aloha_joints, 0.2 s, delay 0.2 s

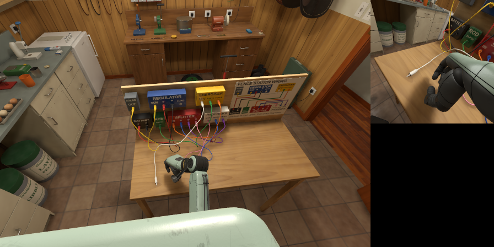R joints -83 3 101 30 -81 -27, 10 469 53, -22 -14 -97, -45 89 -3, 11, tips 22 35 128, 23 78 131, 8 52 89, -13 48 79. Torso joints 771. Base. Head 83 48. Camera 40 79 890, 8 66 -74, 99 -12 0
[-1.443, 0.059, 1.771, 0.522, -1.415, -0.472, 0.10, 0.022, 0.035, 0.128, 0.023, 0.078, 0.131, 0.008, 0.052, 0.089, -0.013, 0.048, 0.079, 0.771, 0.000, 0.000, 0.000, 1.452, 0.839]

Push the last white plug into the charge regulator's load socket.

[-1.458, 0.165, 1.614, 0.639, -1.536, -0.706, 0.10, 0.022, 0.034, 0.129, 0.023, 0.078, 0.131, 0.008, 0.052, 0.089, -0.013, 0.049, 0.079, 0.771, 0.000, 0.000, 0.000, 1.451, 0.839]
